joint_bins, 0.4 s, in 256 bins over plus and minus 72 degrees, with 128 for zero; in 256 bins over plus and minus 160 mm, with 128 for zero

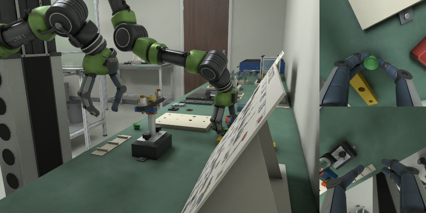R joints -3 -27 130 34 -80 123, 321 -150 163, 0 0 -100, -50 -87 0, 40, tips 0 -29 145, 12 28 147, -12 28 147. L joints -11 16 64 -38 -70 -99, 574 187 23, -2 -2 -100, 50 86 -3, 15, tips 0 16 145, 12 -15 147, -12 -17 146. Torso joints 816. Base. Camera 711 -693 313, -39 89 -23, 92 39 -3

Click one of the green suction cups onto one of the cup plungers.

128 128 128 128 128 128 80 128 128 128 128 128 128 128 128 128 128 127 131 128 126 127 0 128 128 128 128 130 128 128 130 127 128 128 128 128
